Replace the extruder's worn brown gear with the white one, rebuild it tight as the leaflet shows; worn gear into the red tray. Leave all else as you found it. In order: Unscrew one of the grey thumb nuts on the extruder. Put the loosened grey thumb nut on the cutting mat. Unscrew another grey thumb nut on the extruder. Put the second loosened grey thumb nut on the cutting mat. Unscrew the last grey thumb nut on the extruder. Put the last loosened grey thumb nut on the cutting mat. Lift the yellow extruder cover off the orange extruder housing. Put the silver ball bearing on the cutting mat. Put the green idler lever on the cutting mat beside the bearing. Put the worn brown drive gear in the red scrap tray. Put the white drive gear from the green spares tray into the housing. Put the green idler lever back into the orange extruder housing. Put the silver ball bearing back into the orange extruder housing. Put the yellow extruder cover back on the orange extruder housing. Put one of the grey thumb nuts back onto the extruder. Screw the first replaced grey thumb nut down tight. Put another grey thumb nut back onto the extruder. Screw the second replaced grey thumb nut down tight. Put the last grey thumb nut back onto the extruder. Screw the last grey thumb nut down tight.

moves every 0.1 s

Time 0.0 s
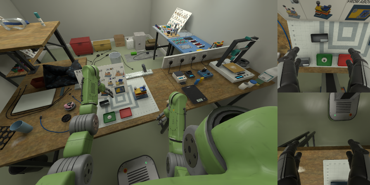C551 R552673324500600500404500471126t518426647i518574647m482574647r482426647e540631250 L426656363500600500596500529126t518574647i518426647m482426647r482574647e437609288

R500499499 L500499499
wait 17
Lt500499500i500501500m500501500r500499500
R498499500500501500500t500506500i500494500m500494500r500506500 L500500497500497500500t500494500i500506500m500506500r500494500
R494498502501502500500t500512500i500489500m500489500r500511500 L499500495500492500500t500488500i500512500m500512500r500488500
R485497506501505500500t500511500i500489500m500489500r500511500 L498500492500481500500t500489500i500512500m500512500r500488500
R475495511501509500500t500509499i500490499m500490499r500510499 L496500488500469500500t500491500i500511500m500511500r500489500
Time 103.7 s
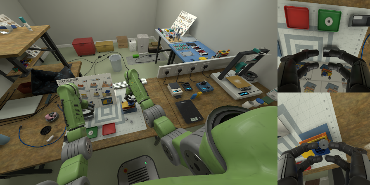C551 R483671364496599486597500474024t519480631i518520631m482512628r482489628e519620303 L402664333500600500404500473022t518519631i518481630m482481630r482518630e431625265

R494499503500562500500t500498500i500503500m500509502r500491502
R495499505500562500500i500501500m500508502r500492502
R496499506500562500500
R498499507500562500500
R500499507500561500500
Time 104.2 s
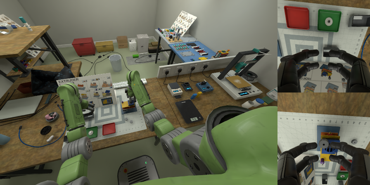C551 R480671367486599497519500402029t519478631i518522631m482521630r482479630e521628301 L402664333500600500404500473022t518519631i518481630m482481630r482518630e431625265

R501500507500561500500
R503499507500562500500
R505499506500562500500
R506499505500562500500
R507499504501562500500
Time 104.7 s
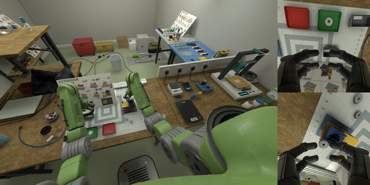C551 R482671372492599511420500440029t519478631i518522631m482522630r482478630e520632298 L402664333500600500404500473022t518519631i518481630m482481630r482518630e431625265

R509499502501561500500
R509500500500561500500
R509499498500562500500
R509499496500562500500
R508499495500561500500
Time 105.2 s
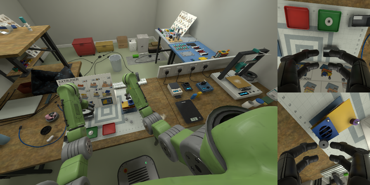C551 R487671372507599513411500546029t519478631i518522631m482522630r482478630e518632299 L402664333500600500404500473022t518519631i518481630m482481630r482518630e431625265

R506500493500561500500
R505500492500561500500
R504500491500562500500
R503500492500558500500
R502500494500537500500
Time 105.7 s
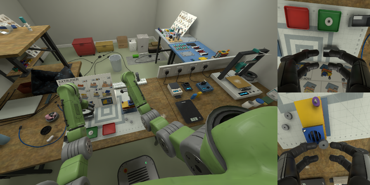C551 R489672368515599500501500600029t519478631i518522631m482522630r482478630e516629302 L402664333500600500404500473022t518519631i518481630m482481630r482518630e431625265

hold
R501499498500502500500
hold
hold
hold
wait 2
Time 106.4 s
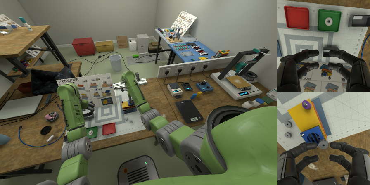C551 R489672368515599498514500599029t519478631i518522631m482522630r482478630e516629303 L402664333500600500404500473022t518519631i518481630m482481630r482518630e431625265

R501500498
hold
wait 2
Rt500506500i500495500m500495500r500504501
R501499499500499500500
Rt500506500i500495500m500495500r500505500
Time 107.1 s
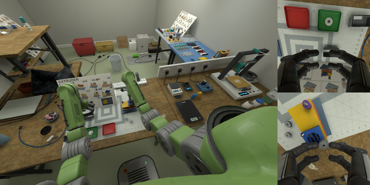C551 R489672367515599498513500599022t519482631i518519631m482518630r482481631e516629303 L402664333500600500404500473022t518519631i518481630m482481630r482518630e431625265

Rt500501500i500499500m500496500r500505500
R501499499500499500500t500500498i500496497m500497498r500503498
R501499499500498500500t500503497i500492496m500494497r500506497
R501499500500494500500t500505496i500489494m500492495r500508495
R501499501500486500500t500505498m500494497
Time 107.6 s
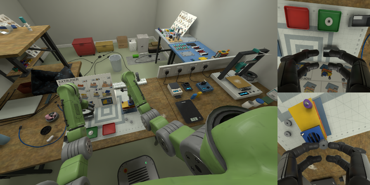C551 R489672368515599498509500600019t519482630i518517630m482511628r482488628e516629302 L402664333500600500404500473022t518519631i518481630m482481630r482518630e431625265

R500498503500467500500t500507497i500489495m500494498r500506498
R499498505500449501500t500508497
R498499506500440501500t500508497i500488495
R496499505501439501500
R494499504501439500500
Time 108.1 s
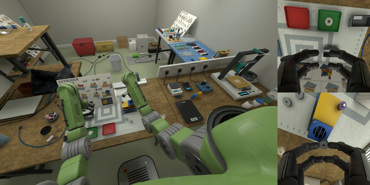C551 R488672371510599510430500571018t519483631i518517631m482507626r482493626e517631300 L402664333500600500404500473022t518519631i518481630m482481630r482518630e431625265

R493500503500439500500t500506497i500490496m500501501r500499501
R493500501500438500500t500505498i500492497m500503502r500497502
R492500499500438500500t500504498i500493497m500504502r500496502
R492500497500438500500t500503499i500494498m500504502r500496502
R493500496500439500500t500502499i500495499m500503502
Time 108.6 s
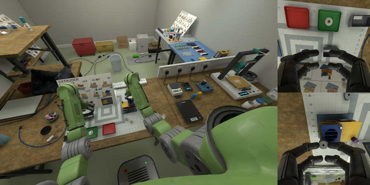C551 R483671372496599513405500467019t519483631i518517631m482510628r482490628e520632298 L402664333500600500404500473022t518519631i518481630m482481630r482518630e431625265

R494500494500439500500i500495498m500502501r500498501
R495500493500438500500t500504498i500494497m500499500r500501500
R497500492500438500500t500505498i500493497m500498499r500502499
R498500491500439500500
R500500491500439500500
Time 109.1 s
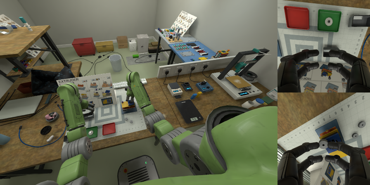C551 R480672369487599502488500401019t519483631i518517631m482510629r482490628e521629300 L402664333500600500404500473022t518519631i518481630m482481630r482518630e431625265

R502500491500438500500t500506497i500492496m500498499r500501499
R504500491500438500500i500491496r500502499
R505500492500438500500m500498499
R507500493500438500500
R508500494500438500500t500505498m500501500r500499500
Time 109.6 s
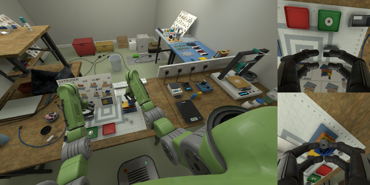C551 R482671364493599489584500446018t519483631i518517631m482508628r482492627e519622302 L402664333500600500404500473022t518519631i518481630m482481630r482518630e431625265

R509500497500439500500i500492497
R509500498500438500500t500504498i500493497m500502501r500498501
R509500500501438500500i500494497m500502501r500498501
R508500501501442500500
R505500501500463500500
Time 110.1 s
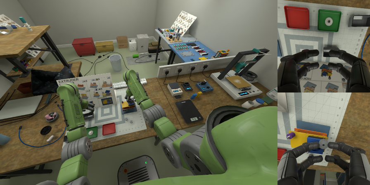C551 R487671364506599489587500550019t519483631i518517631m482510628r482490628e518616302 L402664333500600500404500473022t518519631i518481630m482481630r482518630e431625265

R502500500500486500500i500492497m500499500r500501500
R501499499t500505497i500491496m500498499r500502499
R501499499500500500500i500490496m500497499r500503499
Rm500498499r500502499
R500499499500501500500t500504498i500493497m500500499
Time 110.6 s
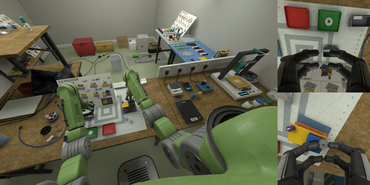C551 R487671364508599490579500561018t519483631i518517631m482508628r482492628e518615302 L402664333500600500404500473022t518519631i518481630m482481630r482518630e431625265

R500500498500507500500t500502499i500498499m500501500r500499500
R499500497500516500500t500499500i500501500m500502501
R496499497500534500500i500502500m500502501r500497501
R494499497500551500500t500497500i500502500m500503500r500497500
R492499498500560500500t500497500i500503500m500504500r500496500
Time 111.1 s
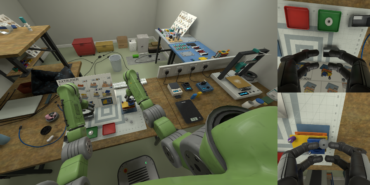C551 R485671364503599488598500518022t519481631i518519631m482510628r482490628e518617302 L402664333500600500404500473022t518519631i518481630m482481630r482518630e431625265

R492499500500561500500t500494500i500506500m500508501r500492501
R493499502500561500500t500497500i500506500m500509502r500491502
R494499503500562500500i500503500m500508502r500492502
R495499504500562500500t500501500i500499500
R496499505501562500500m500503501r500497501
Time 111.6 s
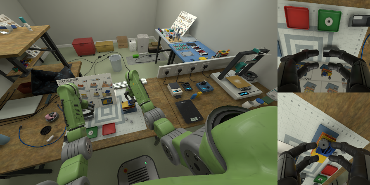C551 R481671365490599492560499420031t519477631i518524631m482520630r482480630e520625302 L402664333500600500404500473022t518519631i518481630m482481630r482518630e431625265

R498499507501562500500
R499499507500562501500i500499500
R501499507500561501500
R503499507500561500500
R505499507500562500500
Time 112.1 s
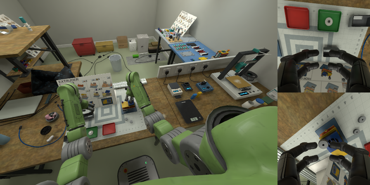C551 R481671370489599506454500411029t519478631i518522631m482522630r482478630e520630299 L402664333500600500404500473022t518519631i518481630m482481630r482518630e431625265

R506499505500562500500
R508500504500562500500
R509499502500562500500
R509499500500561500500
R509499498500561500500
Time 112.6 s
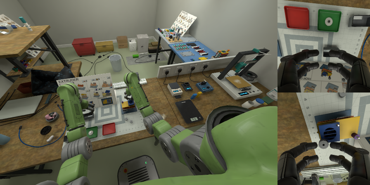C551 R485671372500599512400500503029t519478631i518522631m482522630r482478630e519632299 L402664333500600500404500473022t518519631i518481630m482481630r482518630e431625265

R509500496500562500500
R508499495500562500500
R507500493500561500500
R506500492500561500500
R504500491500562500500
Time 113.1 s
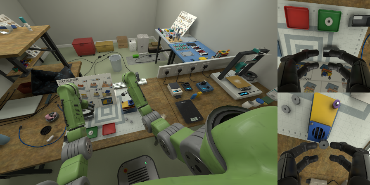C551 R489672370511599505459500591029t519478631i518522631m482522630r482478630e517631301 L402664333500600500404500473022t518519631i518481630m482481630r482518630e431625265

R503499492500558500500
R502499494500536500500
R501499497500514500500
hold
hold
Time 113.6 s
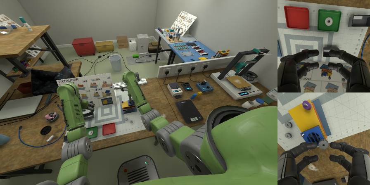C551 R489672367512599498514500599029t519478631i518522631m482522630r482478630e517630302 L402664333500600500404500473022t518519631i518481630m482481630r482518630e431625265

R501499499500499500500t500503500i500497500m500497500r500502500
Rt500505500i500495500m500495500r500505500
R501499499500499500500i500495500
Rt500503500i500495500m500495500r500505500
R501499499500499500500t500498500i500498500m500499500r500502500
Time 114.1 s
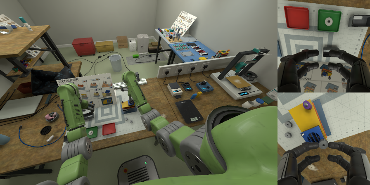C551 R489671368513599499513500599020t519482631i518518631m482516630r482483630e516630302 L402664333500600500404500473022t518519631i518481630m482481630r482518630e431625265

R501499499500498500500t500500499i500496498m500497499r500503499
R501500499500493500500t500502498i500495497m500496498r500503498
R501500500500485500500t500504498i500493497m500495498r500505498
R500499503500467500500
R499499505500450500500
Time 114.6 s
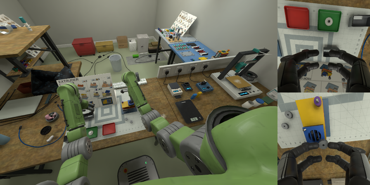C551 R489672369512599503478500598019t519482630i518517630m482512629r482488628e517630302 L402664333500600500404500473022t518519631i518481630m482481630r482518630e431625265

R497499506500441500500
R496499505500438500500
R494499504500438501500
R493499503500438500500
R493499501500438500500
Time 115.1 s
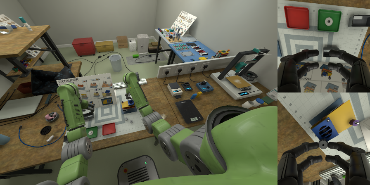C551 R485671372503599512403500523019t519482630i518517631m482511628r482489628e518631299 L402664333500600500404500473022t518519631i518481630m482481630r482518630e431625265

R493500499500438500500
R493500497500439500500
R493499496500439500500
R494500494500438500500
R495500493500438500500
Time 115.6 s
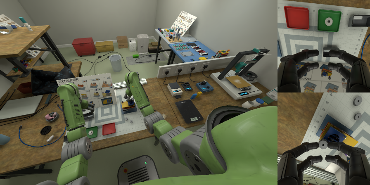C551 R481671371491599507437500422019t519482630i518517631m482511628r482489628e520630299 L402664333500600500404500473022t518519631i518481630m482481630r482518630e431625265

R497500492500439500500t500505498i500493497m500498499r500501499
R499500491500439500500
R500500491500438500500
R502500491500438500500i500491496m500498499r500502500
R504500491500438500500
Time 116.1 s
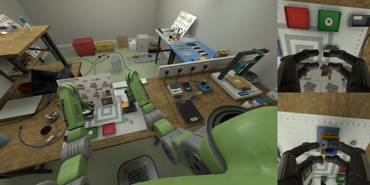C551 R481671366490599495542500409019t519482630i518517631m482509627r482490627e520627301 L402664333500600500404500473022t518519631i518481630m482481630r482518630e431625265

R505500492500438500500t499506497i500489495m500497499r500503499
R507500493500438500500t499509496i500486494m500495498r500505498
R508500495500438500500
R508500496500438500500
R509500498500438499500t501507497i500488495m500500501r500500501
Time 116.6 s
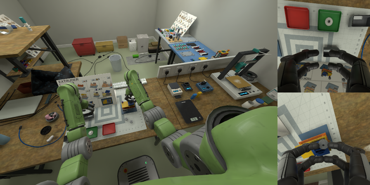C551 R485671364500599489600500499019t518483631i518517631m482506626r482493627e519620301 L402664333500600500404500473022t518519631i518481630m482481630r482518630e431625265

R509500500500438500500t501506498i500491497m500502502r500498502e497491501
R508500501500442500500t500505498i500492497m500503502r500497502
R505500501500463500500t500504498i500493497m500503501r500497501
Rt500503499i500494498m500503501r500497501
Rm500503501r500497501
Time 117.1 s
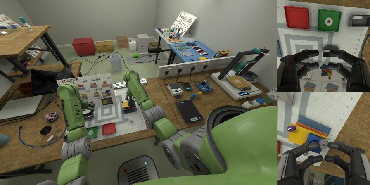C551 R487671364506599491580500561019t519483631i518517631m482510629r482489629e518617301 L402665333500600500404500473022t518519631i518481630m482481630r482518630e431625265

Rt500502499i500495498
Ri500496499
R500501498500507500500t500501500i500499500m500499500r500501500
R499501497500516500500t500499500i500501500
R496500497499535499500t500498500m500500499r500500499
R493499497499552499500t500497500i500502500m500502500r500498500
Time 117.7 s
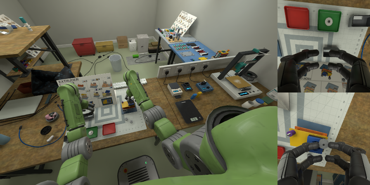C551 R486672364504599490592500539021t519482631i518518631m482510629r482489629e518618302 L402665333500600500404500473022t518519631i518481630m482481630r482518630e431625265

R492498499499560500500t500497500i500503500m500503500r500497500
R492498499499562501500t500495500i500506500m500508501r500492501
R493499501499562501500i500507499m500510501r500491501
R493499503500562500500t500498500i500503499m500509501r500492501
R494499505500561500500i500500499r500495501
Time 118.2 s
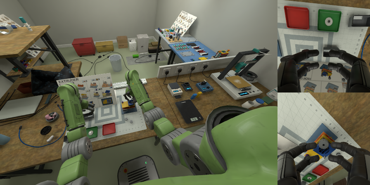C551 R482671365492599490576500435033t519476631i518525631m482520630r482480630e519624302 L402665333500600500404500473022t518519631i518481630m482481630r482518630e431625265

R496499506499561501500i500498500
R498499507500562502500
R500499508500562501500r500499500
R502499507500562501500
R503499507500562501500
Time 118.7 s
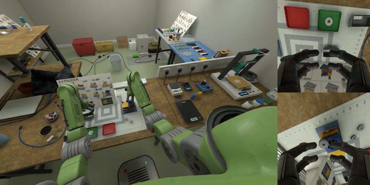C551 R480671369486599503475500403031t519477631i518523631m482523630r482477631e521630299 L402665333500600500404500473022t518519631i518481630m482481630r482518630e431625265

R505500506501562501500
R506499506501562501500
R508499504501562501500
R509499502501561500500
R509500500501561500500
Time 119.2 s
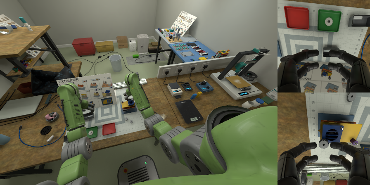C551 R484671373497599516402500481031t519477631i518523631m482523630r482477631e520633297 L402665333500600500404500473022t518519631i518481630m482481630r482518630e431625265

R509500498501562500500
R509500497501562500500
R509501495501562499500
R507501493501562499500
R506502491500561499500
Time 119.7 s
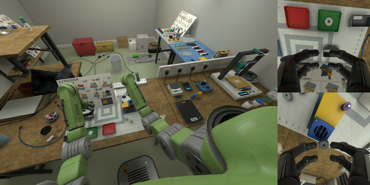C551 R489672371515598511440500580031t519477631i518523631m482523630r482477631e516632299 L402665333500600500404500473022t518519631i518481630m482481630r482518630e431625265

R504501491500561499500
R503501491500557499500
R501500494501537500500
R501499497500514500500
R501498498500502500500
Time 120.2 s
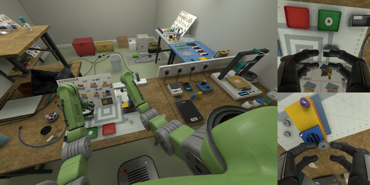C551 R489673367519598497514500599031t519477631i518523631m482523630r482477631e515629303 L402665333500600500404500473022t518519631i518481630m482481630r482518630e431625265

hold
Rt500503500i500497500m500498501r500503500
Rt500505500i500495500m500496501r500505500
R501499499500499500500t500505500i500495500m500495500
Ri500495500m500495500r500505500
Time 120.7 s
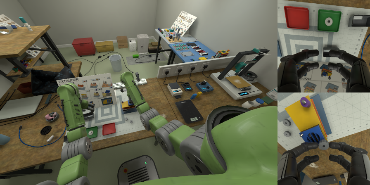C551 R489673367519598497513500599023t519481631i518520631m482520631r482481631e515629303 L402665333500600500404500473022t518519631i518481630m482481630r482518630e431625265

R501499499500499500500t500503500i500500499m500495500r500505500
Rt500499499i500497499m500498499r500502499
R501499499500498500500t500502497i500493496m500495497r500504497
R501499500500494500500t500504496i500489495m500492495r500507495
R501499501500486500500t500505497r500507496
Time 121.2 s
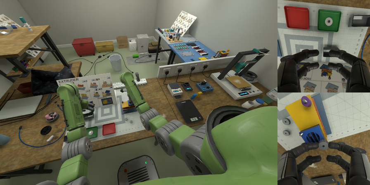C551 R490673368519598498509500600020t519482629i518518630m482512628r482487628e515629303 L402665333500600500404500473022t518519631i518481630m482481630r482518630e431625265

R500498503500468500500t500507498i500488496m500493498r500507498
R499498505500451501500m500496499
R498499506500443501500t500508497i500488495
R497499505501442500500
R495499504501441500500t500507497
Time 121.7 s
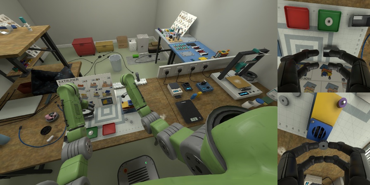C551 R488672371514598513433500574019t519482630i518517631m482507626r482493626e517632299 L402665333500600500404500473022t518519631i518481630m482481630r482518630e431625265

R494499503500441500500t500506497i500489494
R493499502500442500500t500505497i500490495m500501501r500499501
R493499500500442500500t500504498i500491496m500502502r500498502
R493499498500441500500i500492496
R493499497500441501500t499504498i500493497m500502501r500498501
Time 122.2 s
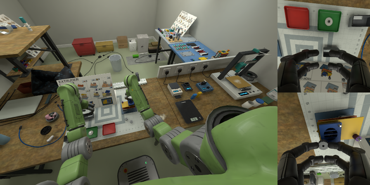C551 R483672373496598518403500477019t519482631i518517631m482508628r482492628e520634296 L402665333500600500404500473022t518519631i518481630m482481630r482518630e431625265

R494499495500442501500
R495499493500442500500t500503499m500502501r500498501
R496499492500441500500t500504498m500501500r500499500
R497500492500441500500t500505498i500491496m500499500r500501500
R499500491500441500500t500506497i500491495m500498498r500502498
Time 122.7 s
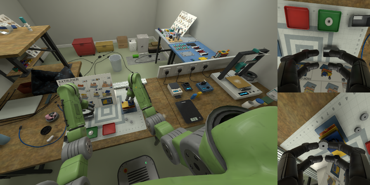C551 R480672369482598505473500404020t518482631i518517631m482510628r482490628e522632298 L402665333500600500404500473022t518519631i518481630m482481630r482518630e431625265

R501499491500441500500t500506497i500489495m500497498r500503498
R503499491500441501500
R504499492500441501500
R506499492500441500500
R507498493500441500500
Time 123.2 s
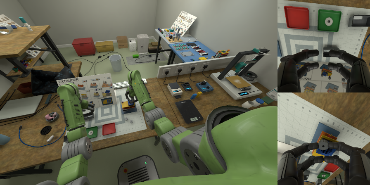C551 R481672365487598486571500430019t518482630i518517631m482507627r482492627e520625303 L402665333500600500404500473022t518519631i518481630m482481630r482518630e431625265

R508498495500441500500
R508499496500441500500t500505498i500491496m500501501r500499501
R509499498501441500500
R509498500501443500500t500504498i500492496
R507497500500453500500m500502501r500498501
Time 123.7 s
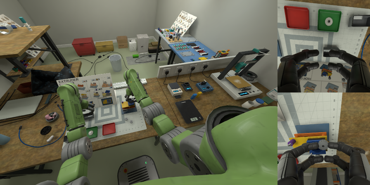C551 R486672363505598482596500528019t518482631i518517631m482508627r482492627e517615305 L402665333500600500404500473022t518519631i518481630m482481630r482518630e431625265

R505497501500466500500i500493497
R503496501500479500500t500504498e497489501
R502495500500489500500e498489501
R501494499500495500500t500505497i500492496m500499499r500501499e499491501
R501496498t500506497i500491496m500498499e499494501
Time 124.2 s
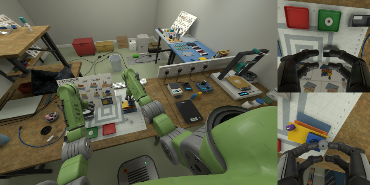C551 R488670364511598485580500561019t518482631i518517631m482510628r482490628e516610305 L402665333500600500404500473022t518519631i518481630m482481630r482518630e431625265

R501497499r500502499
Rt500507497i499490495m500498499r500503499
Ri499490495r500502499
Rt500506497i499490495
Ri499490495r500499500
Rt501505498i499491496m500500501
